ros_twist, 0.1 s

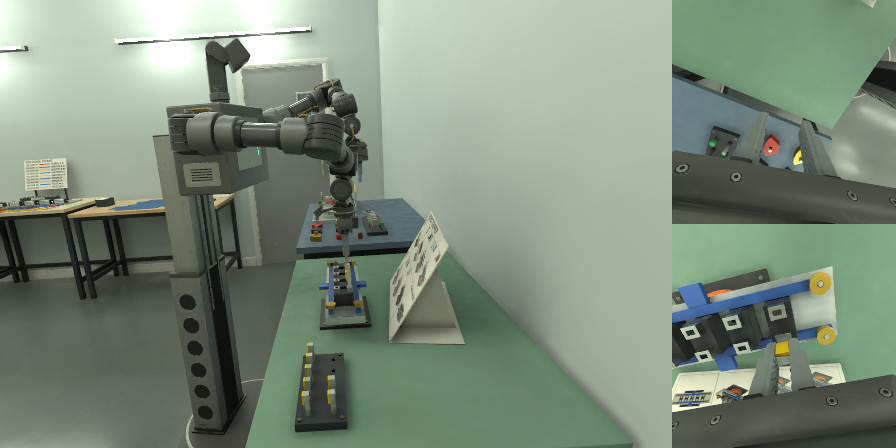R 453 -61 168, 0 0 -100, -18 98 0, 13. L 451 269 362, 0 0 -100, -93 -36 0, 36. Base. Camera 645 -1278 552, -17 96 -23, 98 16 -6

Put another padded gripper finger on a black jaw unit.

right_twist: {linear: {x: 0.000, y: 0.000, z: 0.000}, angular: {x: 0.00, y: 0.00, z: 0.00}}
right_gripper: {position: 0.025}
left_twist: {linear: {x: 0.000, y: 0.000, z: 0.000}, angular: {x: 0.00, y: 0.00, z: 0.00}}
left_gripper: {position: 0.036}
cmd_vel: {linear: {x: 0.000, y: 0.000}, angular: {z: 0.00}}
